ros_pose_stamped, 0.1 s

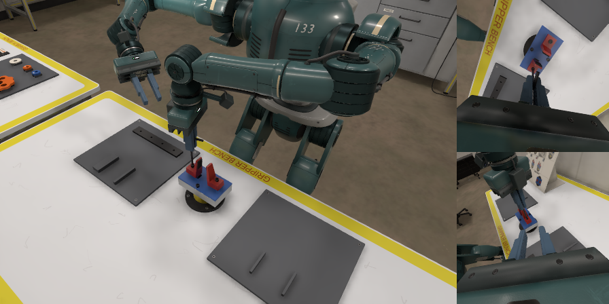R 398 -204 1021, 34 80 -50, 92 -39 0, 25. L 429 -44 969, 0 0 -100, 95 30 0, 4. Base. Camera 825 345 1459, -60 -42 -68, -59 80 3
right_pose: {position: {x: 0.3978, y: -0.2039, z: 1.0206}, orientation: {x: -0.722, y: -0.479, z: -0.416, w: 0.277}}
right_gripper: {position: 0.0255}
left_pose: {position: {x: 0.4292, y: -0.0440, z: 0.9695}, orientation: {x: -0.591, y: -0.807, z: 0.002, w: 0.000}}
left_gripper: {position: 0.0044}
base: {forward: 0.0000, left: 0.0000, turn_left: 0.000}

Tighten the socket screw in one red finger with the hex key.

right_pose: {position: {x: 0.3979, y: -0.2039, z: 1.0206}, orientation: {x: -0.722, y: -0.478, z: -0.417, w: 0.277}}
left_pose: {position: {x: 0.4292, y: -0.0440, z: 0.9665}, orientation: {x: -0.618, y: -0.786, z: 0.002, w: 0.000}}
left_gripper: {position: 0.0004}
